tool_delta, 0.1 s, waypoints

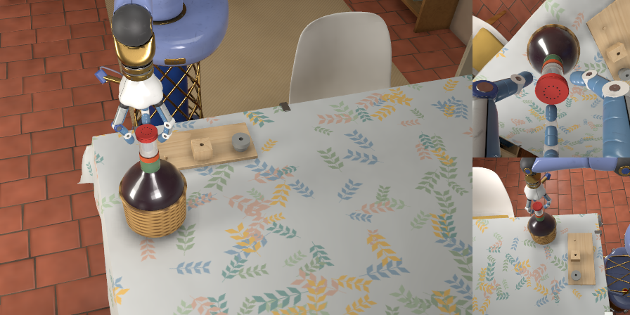R -165 792 834, 1 100 -4, 80 1 60, 58, tips 0 -36 146, 32 19 146, -32 19 146. Camera 1084, 2 72 69, 100 -3 0

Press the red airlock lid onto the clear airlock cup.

R500500500500500500505t500498500i502501500m498501500
